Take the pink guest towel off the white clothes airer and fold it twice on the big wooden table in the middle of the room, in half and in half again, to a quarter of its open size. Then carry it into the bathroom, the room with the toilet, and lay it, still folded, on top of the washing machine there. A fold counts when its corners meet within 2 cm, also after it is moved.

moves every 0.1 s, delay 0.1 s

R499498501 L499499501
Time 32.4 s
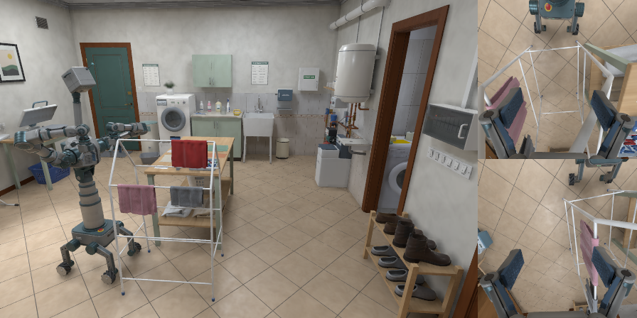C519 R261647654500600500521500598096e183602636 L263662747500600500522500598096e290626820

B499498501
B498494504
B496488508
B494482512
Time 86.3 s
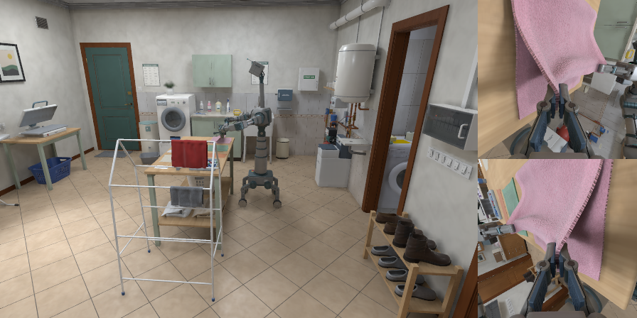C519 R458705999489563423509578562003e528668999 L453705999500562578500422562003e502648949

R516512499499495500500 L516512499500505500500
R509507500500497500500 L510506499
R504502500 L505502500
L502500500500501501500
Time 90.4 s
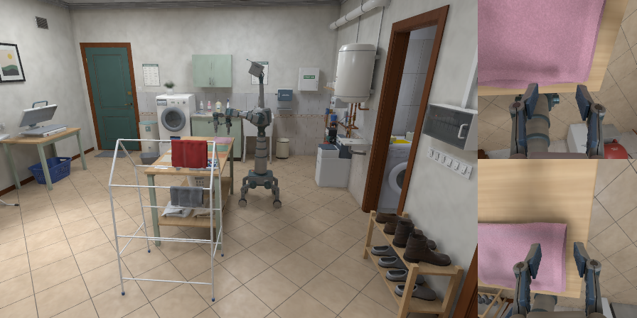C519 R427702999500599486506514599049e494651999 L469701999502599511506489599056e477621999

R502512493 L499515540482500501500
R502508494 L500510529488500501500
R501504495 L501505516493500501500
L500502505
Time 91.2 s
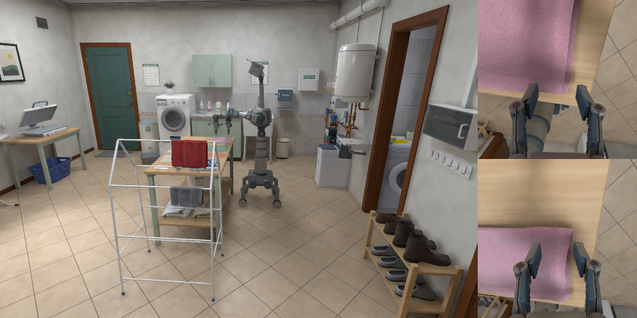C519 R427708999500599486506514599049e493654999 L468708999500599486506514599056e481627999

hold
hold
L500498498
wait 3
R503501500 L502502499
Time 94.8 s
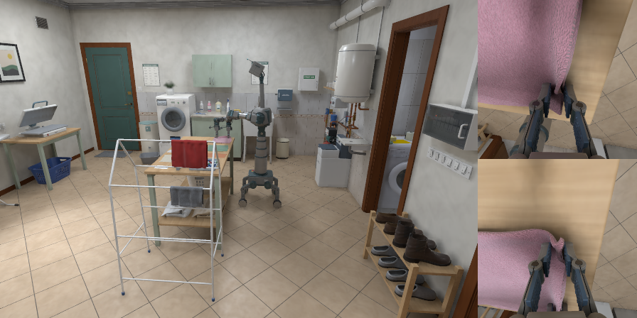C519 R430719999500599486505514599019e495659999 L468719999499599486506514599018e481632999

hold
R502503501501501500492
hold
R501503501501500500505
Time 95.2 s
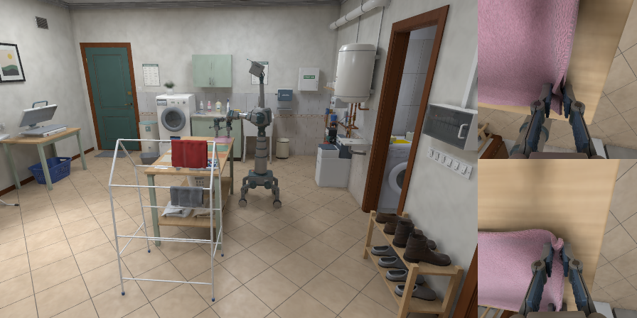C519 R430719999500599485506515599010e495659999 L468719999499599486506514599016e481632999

R501503501 L501502500501500499496
R501503501501500500495 L501502500501500499490
R501503500501500500492
R501503500501500500494 L501502500501500500494
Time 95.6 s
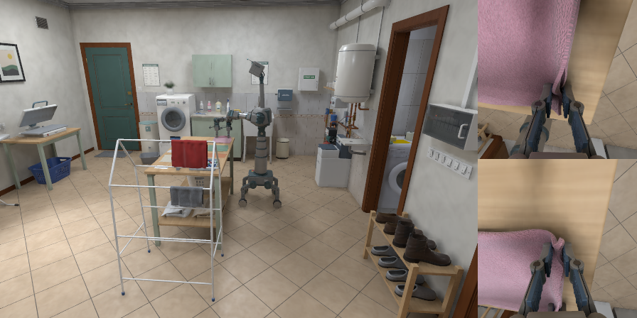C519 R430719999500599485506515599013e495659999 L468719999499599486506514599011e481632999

R501503501501500501495 L501502500500500500495
L501502500500500499495
L501502500501500499495
hold
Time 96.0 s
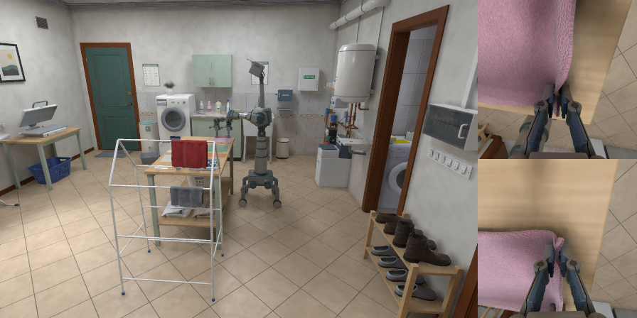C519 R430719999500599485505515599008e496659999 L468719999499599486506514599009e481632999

hold
hold
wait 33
R501498498502500500500 L501497496
R501490494 L500489492502500499500
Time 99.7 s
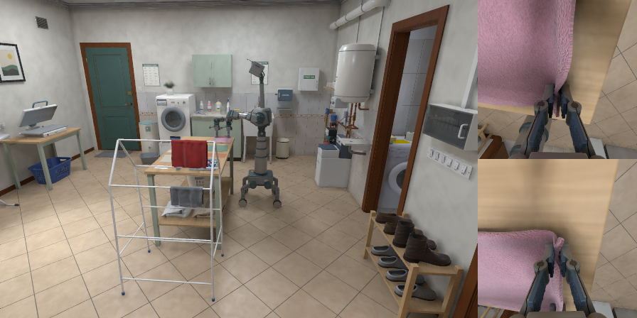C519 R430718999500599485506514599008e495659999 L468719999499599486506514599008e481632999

R500477486503501501500 L500476485503500499500
R500465477504501501500 L500464477504499499500
R500463469505500501500 L500462469504500499500
R499468463506500501500 L500467463504500498500
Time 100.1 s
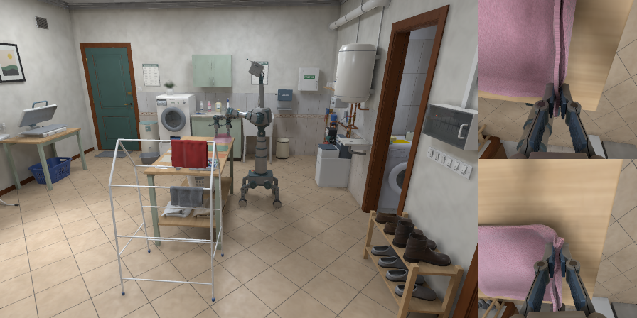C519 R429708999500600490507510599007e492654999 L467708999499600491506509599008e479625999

R498475458506500501500 L499475458505500498500
R498481455506500501500 L499481455506500498500
R499491458507500500500 L499491457506500499500
R499500463507500500500 L499500462506500499500
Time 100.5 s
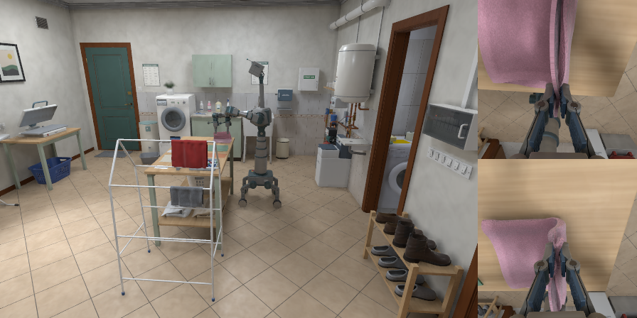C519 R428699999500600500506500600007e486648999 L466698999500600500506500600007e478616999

R500510469507500501500 L500510468507500499500
R499515473508500501500 L500517473508500499500
R499517476508500500500 L500518476507500499500
R500517478507500500500 L500517477507500499500
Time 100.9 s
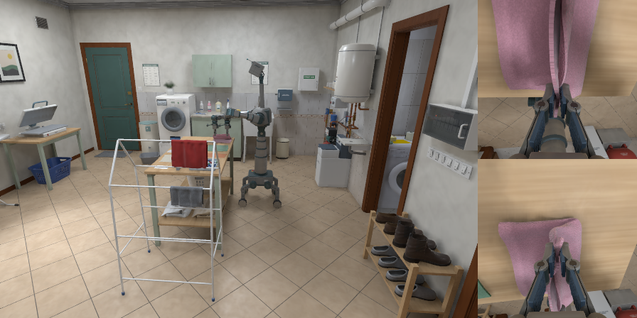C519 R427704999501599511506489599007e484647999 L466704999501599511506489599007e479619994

R501512484505500501500 L500512484505500500500
R501506491503500501500 L501506491503500500500
L501502497
R502499502
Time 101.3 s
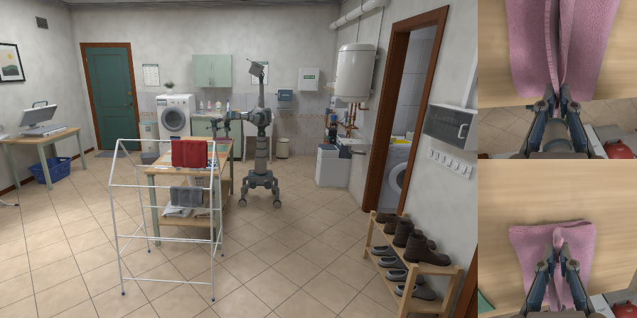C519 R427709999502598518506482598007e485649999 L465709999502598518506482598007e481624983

hold
hold
hold
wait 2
R502499501 L502498502
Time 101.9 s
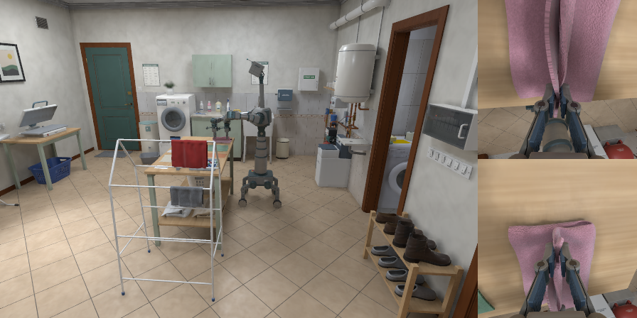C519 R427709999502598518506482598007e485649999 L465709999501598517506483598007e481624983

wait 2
L501499501
hold
R502499500501500502500 L501499500501500500500
R502498498502499503500 L502499498502499501500
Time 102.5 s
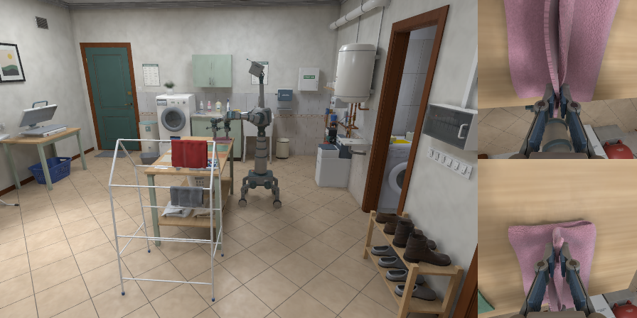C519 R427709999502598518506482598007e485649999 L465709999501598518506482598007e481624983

R502498494504498506500 L501500494503499504500
R501498490506498509500 L502502490506498508500
R502498487508497511500 L502502487508497509500e511502476
R501498487508497511500 L503504486508497510500
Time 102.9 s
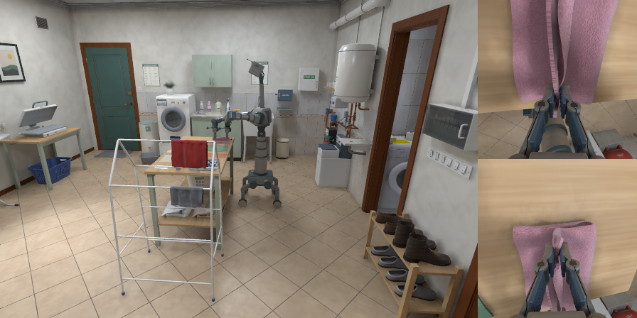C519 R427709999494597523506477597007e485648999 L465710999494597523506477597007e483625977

R501501488507497509500 L503506488507498508500
R501505491506498506500 L503507491506498505500
R501506495504499503500 L502507494504499502500
R501504498502500501500 L502505497
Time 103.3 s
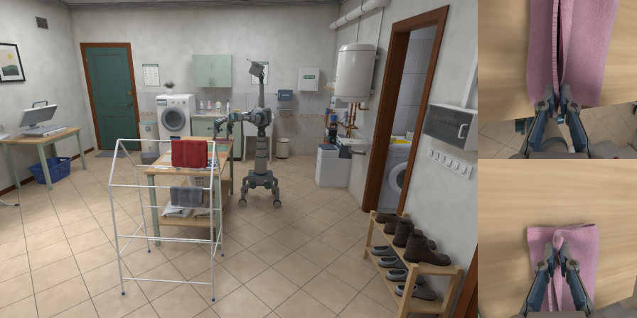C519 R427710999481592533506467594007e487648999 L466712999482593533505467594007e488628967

R501501501501500501517 L502502500501500500516
R501499501 L502500501
R501499502500500500500
hold
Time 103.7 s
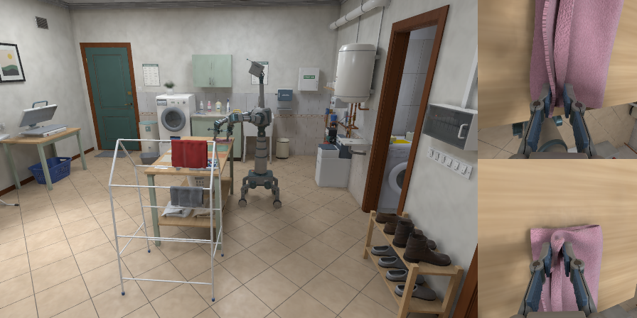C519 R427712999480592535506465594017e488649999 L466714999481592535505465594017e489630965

R502498501500500500512 L501498501500500500512
hold
R502497500500500500516 L501496500499500500517
R502496500 L501494500
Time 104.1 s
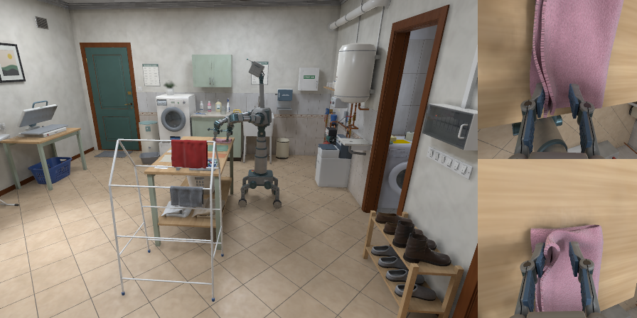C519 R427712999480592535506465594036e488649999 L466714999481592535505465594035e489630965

R502496500500500500514 L501493500500500500515
R502496500 L501493499
R502494499499500500500 L501491498499500500500
R501491497497500501500 L502489497497500500500
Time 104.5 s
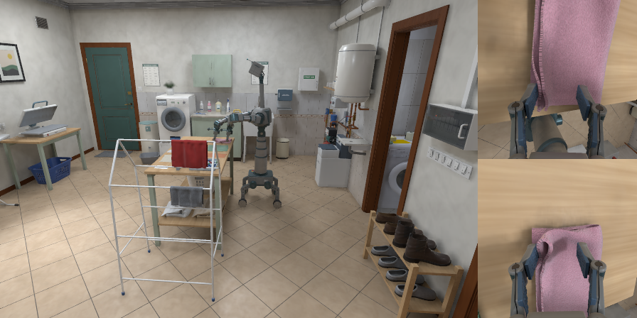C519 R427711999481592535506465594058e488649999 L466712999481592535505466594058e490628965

R501487495494500501500 L502485494495500500500e502485502
R501483493492500500500 L501482492492501500500
R501481494489500499500 L500480494489501500500
R502481499487500498500 L501481500487500498500
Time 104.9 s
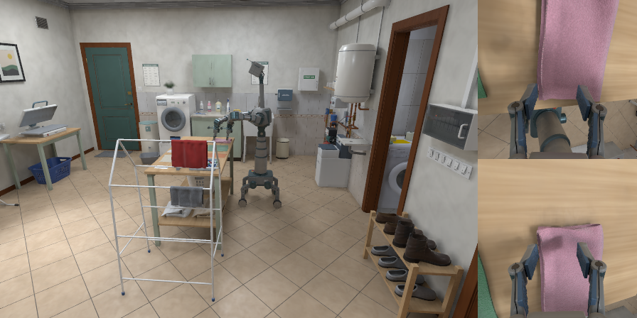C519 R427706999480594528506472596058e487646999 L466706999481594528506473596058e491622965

R502483506486501497500 L501483506486500497500
R501484511486501496500 L501485511486501496500
R501487511488500496500 L502487512488501496500
R502491509492500498500 L502491508492500497500
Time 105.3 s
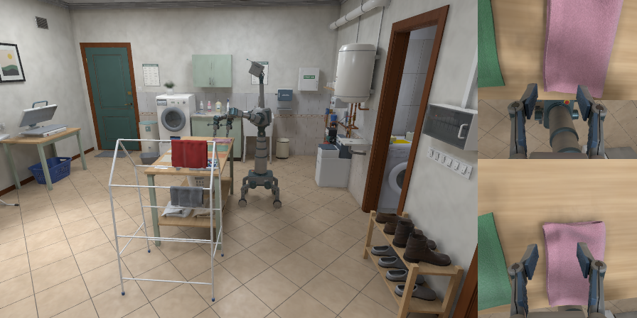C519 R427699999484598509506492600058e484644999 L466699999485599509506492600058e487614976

R502495504496500499500 L502495504
L501497501499500500500
hold
hold
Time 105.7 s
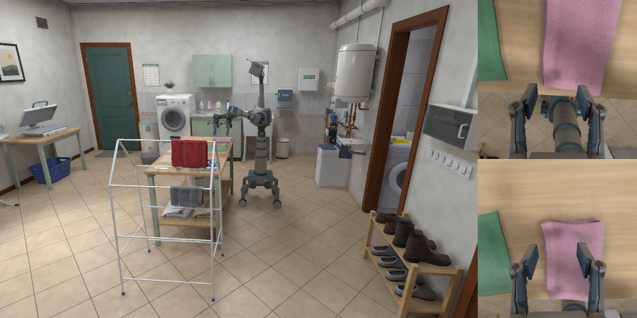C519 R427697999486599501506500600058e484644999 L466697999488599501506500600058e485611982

hold
R501498502
hold
R501498503
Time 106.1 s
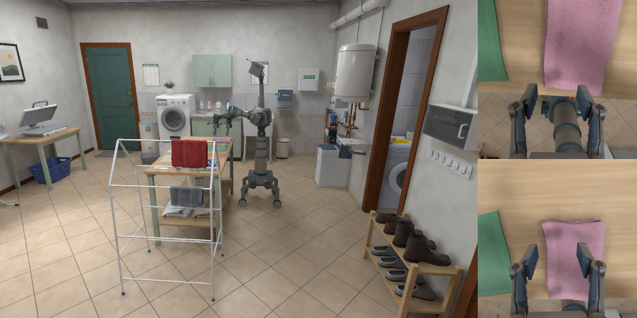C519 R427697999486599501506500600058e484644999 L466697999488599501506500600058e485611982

hold
L501499502
hold
hold
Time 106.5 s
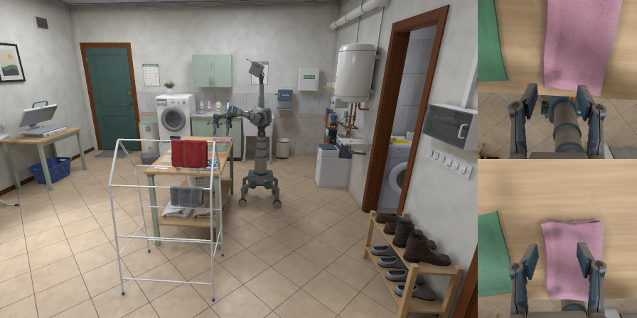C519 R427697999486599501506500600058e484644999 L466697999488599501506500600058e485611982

R503499503 L503499497503500499500
R505499504500501500496 L506501492507499499500
R509501506500501499500 L511503483514498498500
R512502508500500499495 L514504476520498497500e529521439
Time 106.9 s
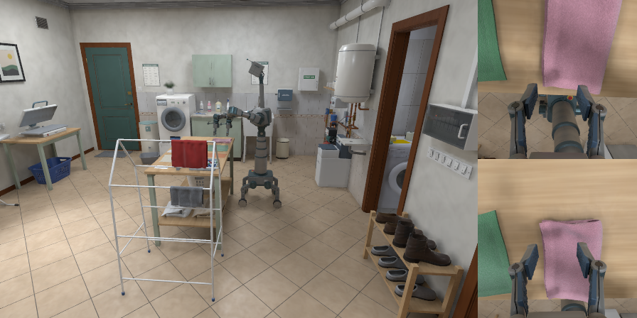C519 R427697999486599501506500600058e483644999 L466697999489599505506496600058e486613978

R514502509500500499500 L516505472524498497500
R514502510 L517505471524498497500
R514503510500501499500 L518506471524498497500
R514503510500501498500 L518505473525498497508
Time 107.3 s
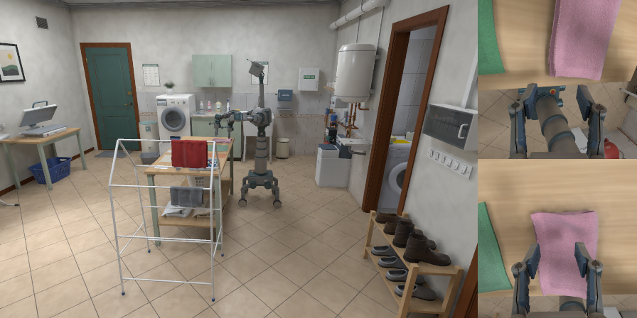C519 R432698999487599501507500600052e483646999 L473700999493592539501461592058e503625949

R513503510 L517506476524497498500
R512503509499500499497 L517507479523495499516
R509504506 L518508488522492501500
R506504503500500499500 L518508497520489504523
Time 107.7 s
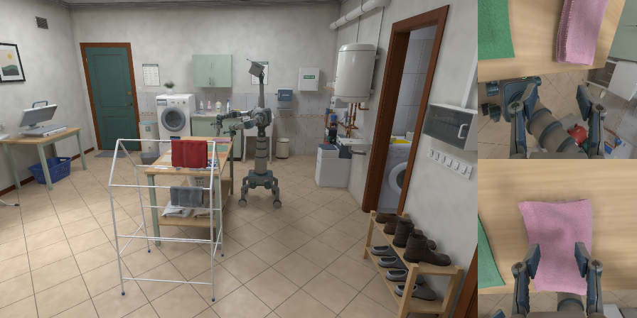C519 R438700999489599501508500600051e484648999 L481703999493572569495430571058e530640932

R504504502 L516508501516489504500
R503503501 L513506502512491503500
R502502501 L511504504510493503500
R502501501 L509504503508493503500
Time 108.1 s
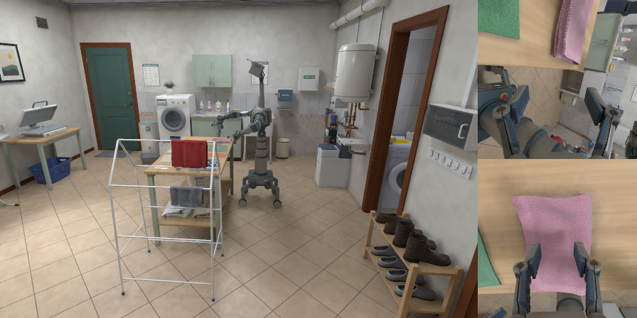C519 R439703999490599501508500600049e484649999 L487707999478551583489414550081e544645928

R502500501 L506502501
L503499501501499500500
hold
hold
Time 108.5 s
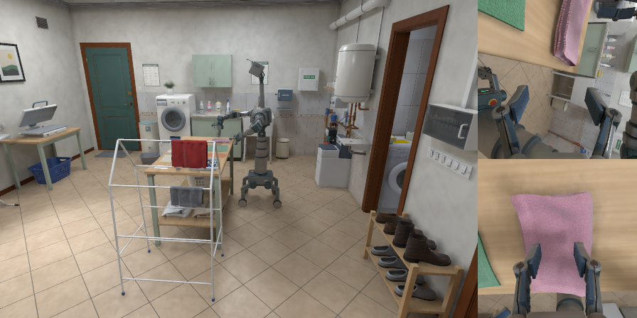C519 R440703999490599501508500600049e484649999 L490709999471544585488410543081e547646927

hold
hold
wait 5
Le499500501
Le499500501
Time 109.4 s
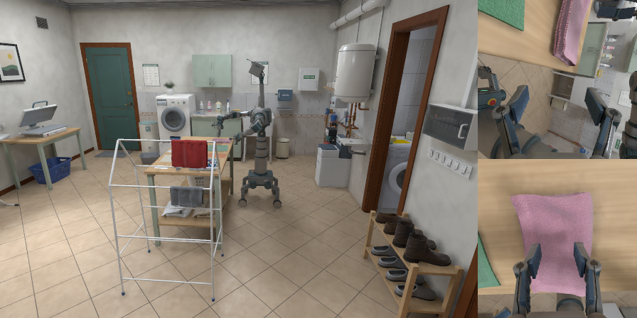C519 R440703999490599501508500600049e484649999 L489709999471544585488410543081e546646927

Le499500500
Le499500500
L502498501499501500500e499500501
Le499500501
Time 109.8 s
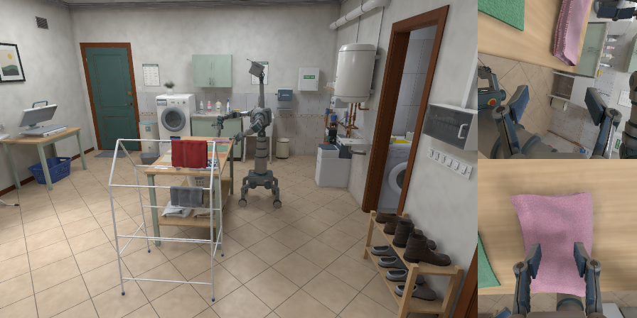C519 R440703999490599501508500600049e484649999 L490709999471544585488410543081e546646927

Le499501500
Le499501500
Le498500500
Le498500501
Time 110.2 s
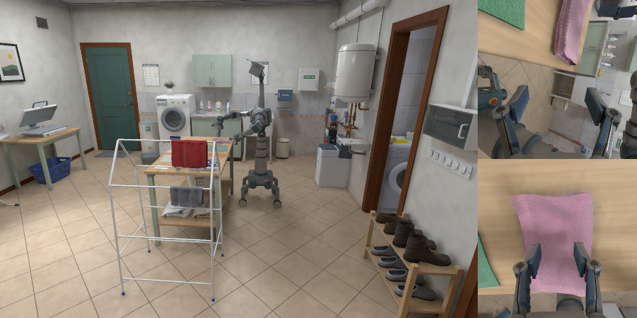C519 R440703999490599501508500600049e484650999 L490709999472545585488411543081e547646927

L501498502e498501501
Le508514500
Le511516500
L502497502501500501503e498500501
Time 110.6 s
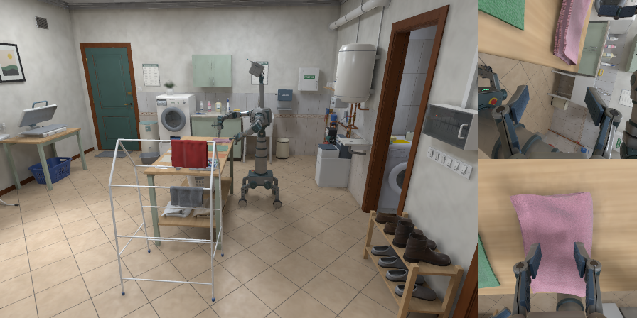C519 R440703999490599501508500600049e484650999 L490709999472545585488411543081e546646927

R503501501 L506500505506497502500e500503501
R504503501 L511505506511491504500
R504504501 L513509507514487505500
R504504500 L510514513516481508500e514543504
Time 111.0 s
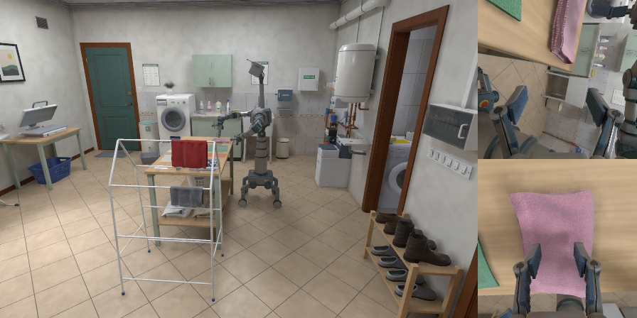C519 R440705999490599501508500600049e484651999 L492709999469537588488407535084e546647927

R505506500e501503498 L504520520517475511500e588616526
R504506501e502500498 L500520529520468513500e646660570
R503503501 L496525529523458515500e677678600
R506510501 L487540516525445513500e712687634
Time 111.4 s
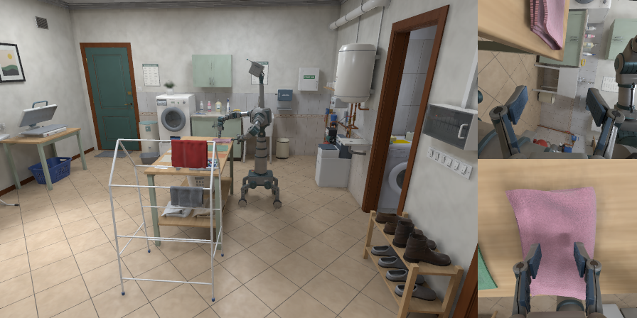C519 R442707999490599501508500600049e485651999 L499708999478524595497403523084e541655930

R504507501 L472546495523434510500e735666657
R503507501 L460554472517428504500e735630661
R503510501 L457565454508430498500e714589651
R503511501 L461570445e667547623
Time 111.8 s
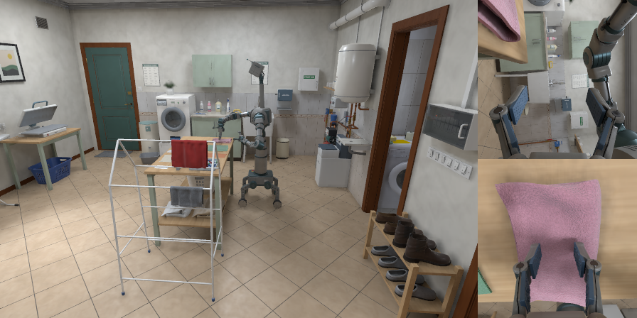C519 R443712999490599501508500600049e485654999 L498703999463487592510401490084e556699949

R502509501 L475561454
R501506501 L492528484
R499505500 L494503503
hold
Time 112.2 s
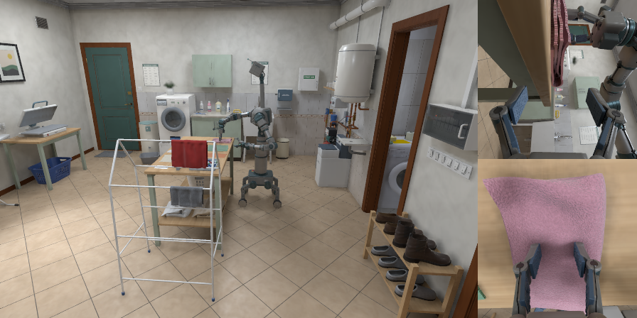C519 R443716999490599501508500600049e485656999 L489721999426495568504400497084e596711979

L501498502
hold
hold
hold
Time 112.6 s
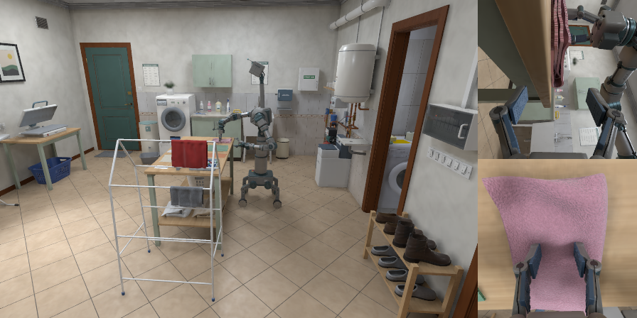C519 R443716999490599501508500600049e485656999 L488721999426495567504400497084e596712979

R504499500
R508499500
R515500499
R521500499
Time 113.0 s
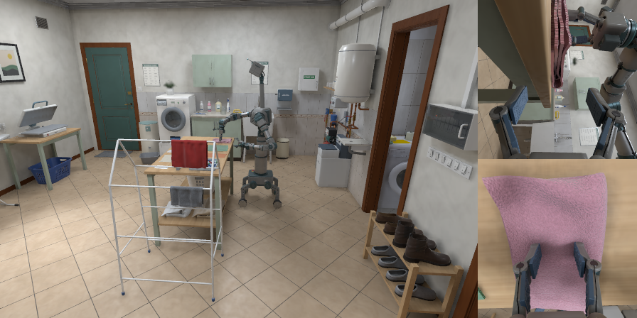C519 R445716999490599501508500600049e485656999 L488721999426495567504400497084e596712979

R524500500
R524500500
R524500499
R522500499
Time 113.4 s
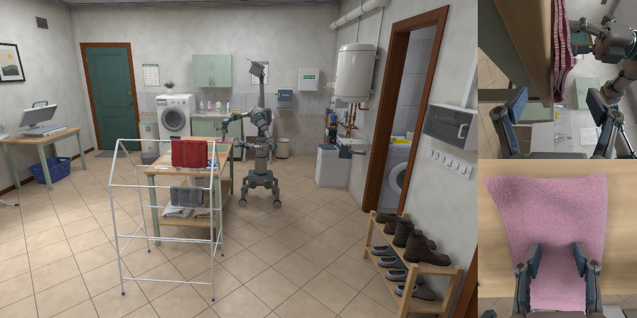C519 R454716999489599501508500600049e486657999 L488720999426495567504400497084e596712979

R517500500
R512500501
R507500501
hold
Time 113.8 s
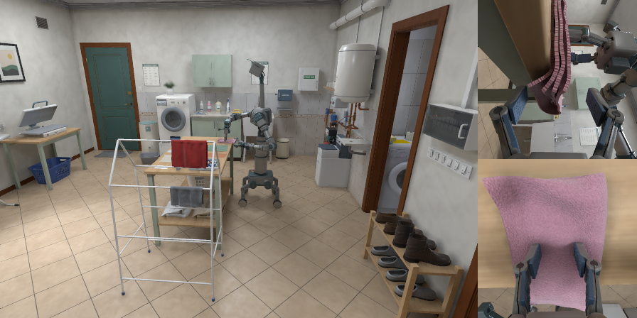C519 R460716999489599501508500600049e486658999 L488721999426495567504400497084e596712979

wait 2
L501498501500500500482
L501498501500500500465
L500496501
L500495501500500500472
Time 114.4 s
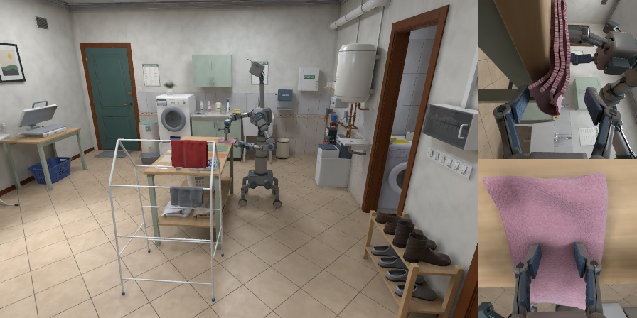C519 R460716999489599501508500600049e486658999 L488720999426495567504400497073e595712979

L501494500
L501494500
L500496501501499500500
hold
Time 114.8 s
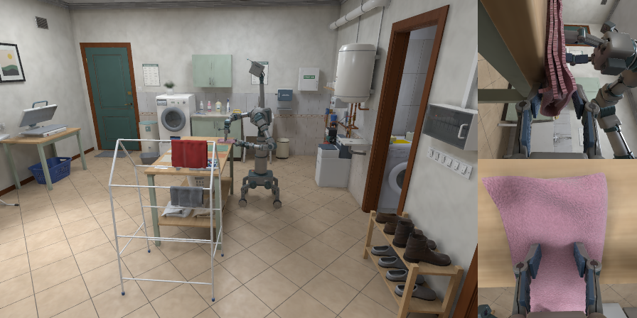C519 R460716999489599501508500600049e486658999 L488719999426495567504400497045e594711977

L501498501500500500500
hold
L501499501500500500460
L501499501500500500460
